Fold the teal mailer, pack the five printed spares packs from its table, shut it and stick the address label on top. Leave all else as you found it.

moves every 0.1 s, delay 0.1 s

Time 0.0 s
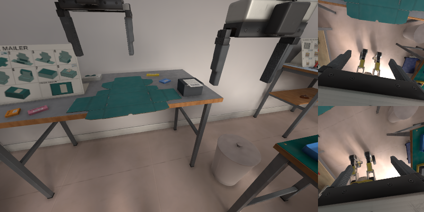C532 R542523309500600500599500512110e601502284 L466512326500600500599500513110e423490279 E493532

hold
R500499500 L500499500
R500495500e500495500 L500495500e500495500
R500490500e500489500 L500490500e500489500
R500485500e500484500 L500485500e499484500
R500481500e500481500 L500481500e500481500
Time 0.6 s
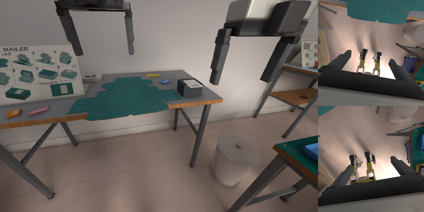C532 R542523309500600500599500512110e601502284 L466512326500600500599500513110e423490278 E493532

R500476500e499478500 L500476500e502479500
R500474500e498477500 L500474500e503478500
R500476500e499478500 L500476500e501478500
R500478500e500479500 L500478500e500478500
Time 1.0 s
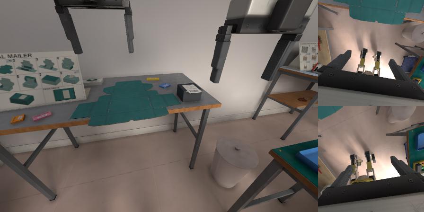C532 R542522309500600500599500512110e600501284 L466511326500600500599500513110e424490278 E493532

R500479500e500479500 L500479500e500478500
R500479500e500479500 L500478500e500478500
R500478500e500478500 L500478500e500478500
R500478500e500478500 L500478500e500478500
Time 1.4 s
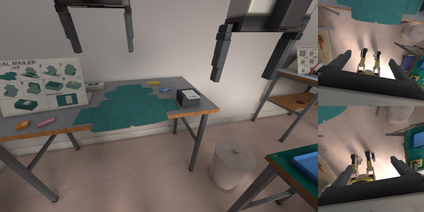C532 R542522309500600500599500512110e600501284 L466511326500600500599500513110e424490278 E493532

R500479500e500479500 L500480500e499479500
R500479500e500479500 L500479500e500479500
R500480500e500480500 L500480500e500480500
R500480500e500480500 L500479500e501480500
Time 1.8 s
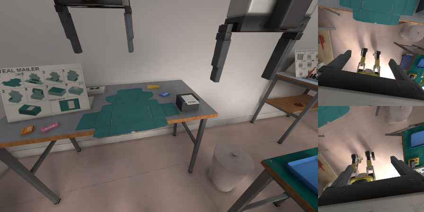C532 R542522309500600500599500512110e600501284 L466511326500600500599500513110e424490278 E493532

R500481500e500480500 L500481500e500480500
R500480500e500480500 L500480500e500480500
R500480500e500480500 L500480500e500480500
R500480500e500480500 L500480500e500480500
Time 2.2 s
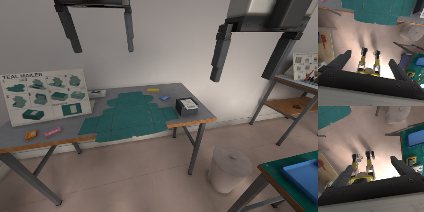C532 R542522309500600500599500513110e600501284 L466510326500600500599500513110e424490278 E493532

R500481500e500480500 L500481500e499480500
R500481500e500480500 L500481500e499480500
R500480500e500480500 L500480500e500480500
R500480500e500480500 L500480500e500480500
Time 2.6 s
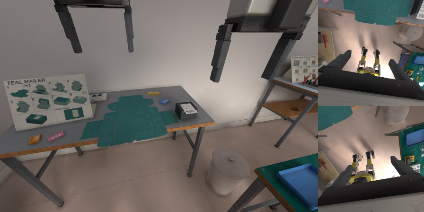C532 R542522309500600500599500513110e600501284 L466511326500600500599500513110e424490278 E493532

R500481500e500480500 L500481500e499480500
R500484500e501481500 L500484500e497481501
R500489500e502485500 L500489500e496485501
R500494500 L500494501
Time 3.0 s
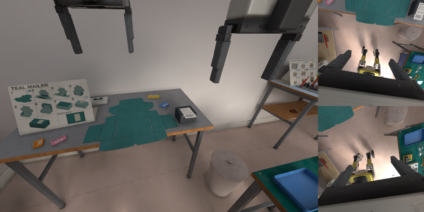C532 R542523309500600500599500513110e601501284 L466511326500600500599500513110e424490278 E493532

hold
hold
hold
L500499499
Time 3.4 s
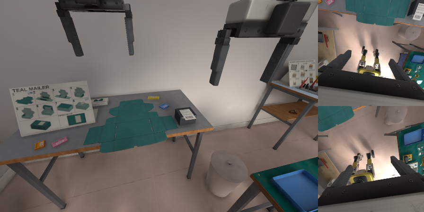C532 R542523309500600500599500512110e601502284 L466512326500600500599500513110e423490279 E493532

hold
B504500504
B516500515
B532501530
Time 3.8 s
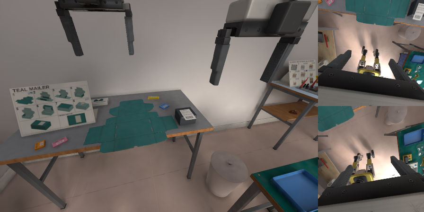C532 R542523309500600500599500513110e601502284 L466512326500600500599500513110e423490279 E493532

R498501504 L498502504 B545502543
L497502504 B553502550
R498500501 B553502551
B546502545
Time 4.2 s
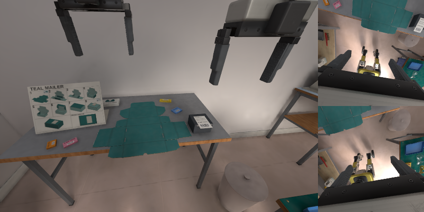C532 R542523309500600500599500512110e601502284 L466512326500600500599500513110e423490278 E493532

B533502532
B517501516
R502499497 L502498497 B509500501
B517499491
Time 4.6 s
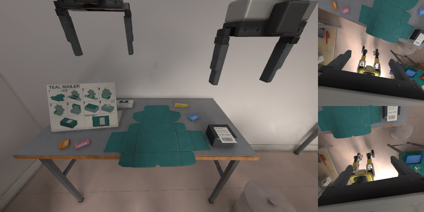C532 R542523309500600499599500512110e601501283 L466512326500600500599500513110e424490278 E493533

R502500500 B533499483
B547499478
B554499476
B553499477
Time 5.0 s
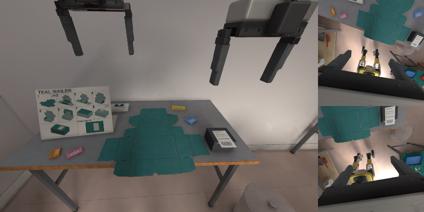C532 R542523309500600500599500512110e601502284 L466512326500600500599500513110e423490279 E493532

B545499480
B531500486
B514500494
hold
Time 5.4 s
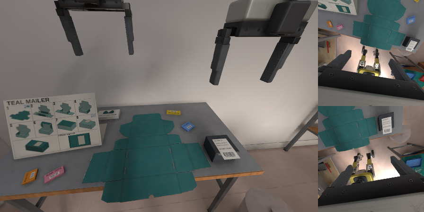C532 R542523309500600499599500512110e601502283 L466512326500600500599500513110e423490278 E493533

hold
hold
hold
hold
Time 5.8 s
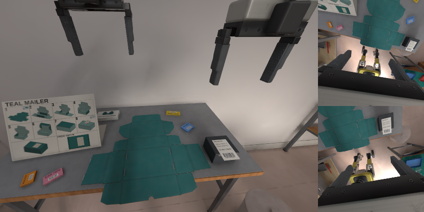C532 R542523309500600500599500513110e601502284 L466512326500600500599500513110e423490279 E493532

hold
E500501
E505517
E513544
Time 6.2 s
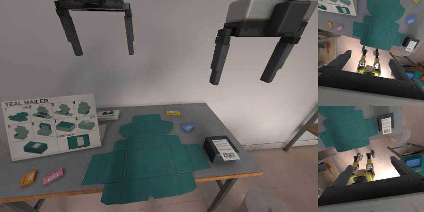C532 R542523309500600500599500512110e601502284 L466512326500600500599500513110e423490279 E493533

E522572
E526586
E523576
E514549
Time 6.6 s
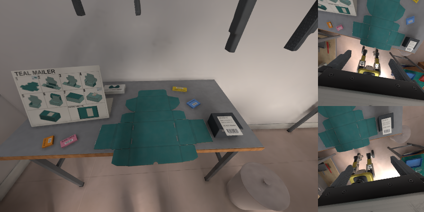C546 R548518308500600500600500505110e605497278 L473507330500600500600500506110e427485286 E497546

hold
hold
hold
hold
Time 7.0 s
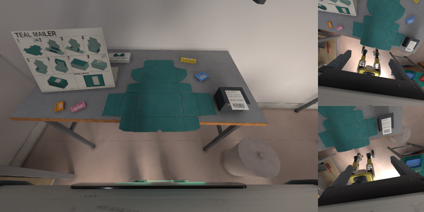C556 R552515308500600500600500501110e607493275 L478504334500600500600500501110e430482292 E500556

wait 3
R499502501
R497504503500502502500
R494508505499504504500
R491512507499505505500
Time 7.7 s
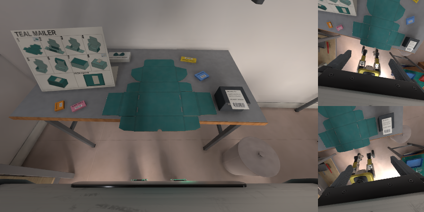C556 R551516309499600500600501499110e607494276 L478504334500600500600500501110e430482292 E500556

R487516510499507507500
R484520512499509508500
R482523513498511510500e502516508
R480526513497512512500
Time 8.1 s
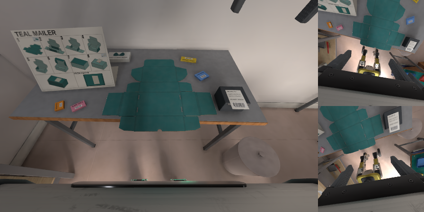C556 R546522312489599499599511489110e607497278 L478504334500600500600500501110e430482292 E500556

R477529514496514513500
R475531515495516514500e503523509
R473533515494518515500
R471535514492520517500
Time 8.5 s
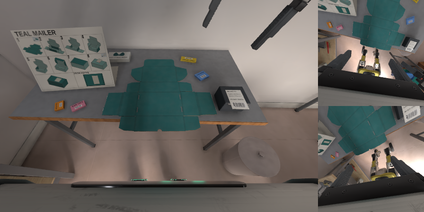C556 R536534318471596497591527468110e608506282 L478503334500600500600500501110e430482292 E500556

R471536513490522517500e504530505
R471536512489523518500
R471536511488524519500
R472536510486525520500e505534498
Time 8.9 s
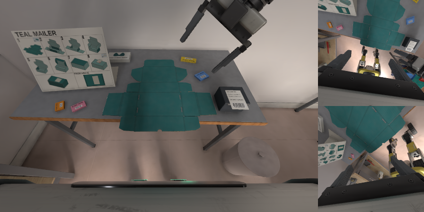C556 R524550324447585497567540438110e610518284 L478504334500600500600500501110e430482292 E500556

R473536508483527520500
R476534507482528521500e505536493
R479532505481528521500
R483532503479528522500e505534487
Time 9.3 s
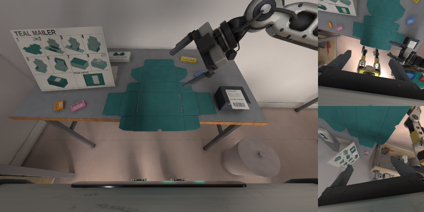C556 R512564328425566504526535410110e612531283 L478503334500600500600500501110e430482291 E500556

R486530502478528523500
R491528500477528523500e505532482
R495527498477527522500
R500526496477526523500e504528478
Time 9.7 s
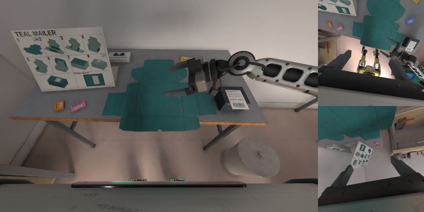C556 R506578329412543520479504402110e614545277 L478503334500600500600500501110e430482292 E500556

R504524495477526523500e504527475
R509523493477526523500
R513520491478525523500e504519475
R517519490480524523500e504517474
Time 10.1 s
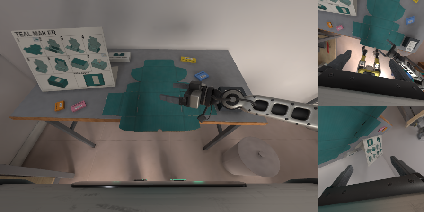C556 R508588326413524543451460423110e615556267 L478504334500600500600500501110e430482292 E500556

R519517488481524523500
R521516486482523522500
R524515485483522521500
R525513484486520521500
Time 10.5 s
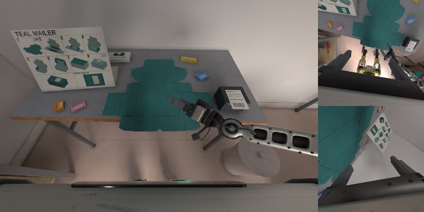C556 R516596321427513567449425459110e617562256 L478503334500600500600500501110e430482292 E500556

R526511483488519519500
R526510482489518518500
R525509482490517517500
R523507482491516515500
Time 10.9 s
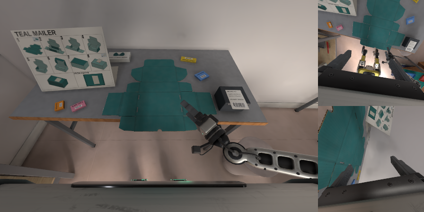C556 R527601314445509583466407488110e618564246 L478503334500600500600500501110e430482292 E500556

R522506483493514513500
R520505484494513511500
R517503486496511510500
R515502488497509508500
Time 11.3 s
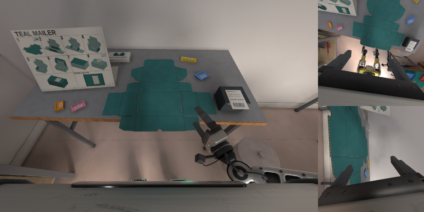C556 R536604306462510592485401505110e619564240 L478503334500600500600500501110e430482292 E500556

R512502491497507506500
R509502493498505505500
R505501495499504503500
hold
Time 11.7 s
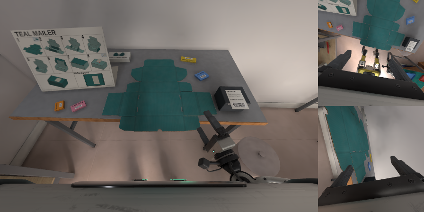C556 R542604302472510595496401510110e619564237 L478503334500600500600500501110e430482292 E500556

R500499500
hold
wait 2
L500501500
L501503502500499499500
